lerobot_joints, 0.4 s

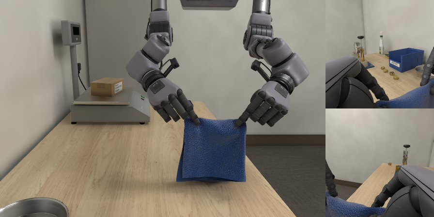R joints 33 -5 56 47 -44 -19, 682 -64 170, 14 63 -76, 96 11 27, 2, tips 16 31 124, 21 50 125, 5 45 63, -12 43 55, -28 40 51. L joints 31 -8 58 42 -42 -17, 679 50 171, 15 -62 -77, -96 10 -27, 2, tips 15 -30 125, 21 -49 125, 5 -45 63, -12 -43 56, -28 -40 51. Torso joints 718. Base. Camera 1278 -88 367, -96 -8 -27, -9 100 2
{"right_j1.pos": 32.8, "right_j2.pos": -5.4, "right_j3.pos": 55.7, "right_j4.pos": 46.8, "right_j5.pos": -43.5, "right_j6.pos": -19.5, "right_grip.pos": 2, "right_thumb_x.pos": 15.8, "right_thumb_y.pos": 30.6, "right_thumb_z.pos": 124.1, "right_index_x.pos": 20.6, "right_index_y.pos": 50.0, "right_index_z.pos": 125.4, "right_middle_x.pos": 5.0, "right_middle_y.pos": 44.8, "right_middle_z.pos": 63.0, "right_ring_x.pos": -11.8, "right_ring_y.pos": 42.7, "right_ring_z.pos": 55.4, "right_little_x.pos": -27.7, "right_little_y.pos": 40.1, "right_little_z.pos": 50.7, "left_j1.pos": 31.4, "left_j2.pos": -7.6, "left_j3.pos": 57.7, "left_j4.pos": 42.2, "left_j5.pos": -42.2, "left_j6.pos": -16.8, "left_grip.pos": 2, "left_thumb_x.pos": 15.4, "left_thumb_y.pos": -29.7, "left_thumb_z.pos": 124.6, "left_index_x.pos": 20.6, "left_index_y.pos": -49.0, "left_index_z.pos": 125.2, "left_middle_x.pos": 5.0, "left_middle_y.pos": -44.7, "left_middle_z.pos": 62.6, "left_ring_x.pos": -11.8, "left_ring_y.pos": -43.3, "left_ring_z.pos": 55.5, "left_little_x.pos": -27.7, "left_little_y.pos": -40.1, "left_little_z.pos": 51.0, "t1.pos": 717.8, "forward.pos": 0.0, "left.pos": 0.0, "turn_left.pos": 0.0}

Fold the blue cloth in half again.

{"right_j1.pos": 35.0, "right_j2.pos": -5.2, "right_j3.pos": 53.0, "right_j4.pos": 48.3, "right_j5.pos": -42.3, "right_j6.pos": -21.3, "right_grip.pos": 0, "right_thumb_x.pos": 16.1, "right_thumb_y.pos": 43.0, "right_thumb_z.pos": 120.7, "right_index_x.pos": 19.6, "right_index_y.pos": 36.8, "right_index_z.pos": 119.5, "right_middle_x.pos": 5.0, "right_middle_y.pos": 44.8, "right_middle_z.pos": 62.9, "right_ring_x.pos": -11.5, "right_ring_y.pos": 41.9, "right_ring_z.pos": 56.0, "right_little_x.pos": -27.4, "right_little_y.pos": 39.8, "right_little_z.pos": 50.8, "left_j1.pos": 33.5, "left_j2.pos": -7.3, "left_j3.pos": 55.1, "left_j4.pos": 43.9, "left_j5.pos": -41.0, "left_j6.pos": -18.5, "left_grip.pos": 0, "left_thumb_x.pos": 16.0, "left_thumb_y.pos": -43.1, "left_thumb_z.pos": 120.7, "left_index_x.pos": 19.5, "left_index_y.pos": -35.2, "left_index_z.pos": 118.9, "left_middle_x.pos": 5.0, "left_middle_y.pos": -44.7, "left_middle_z.pos": 62.6, "left_ring_x.pos": -11.6, "left_ring_y.pos": -43.4, "left_ring_z.pos": 55.5, "left_little_x.pos": -27.6, "left_little_y.pos": -40.2, "left_little_z.pos": 51.0, "t1.pos": 717.8, "forward.pos": 0.1, "left.pos": 0.2, "turn_left.pos": 0.0}
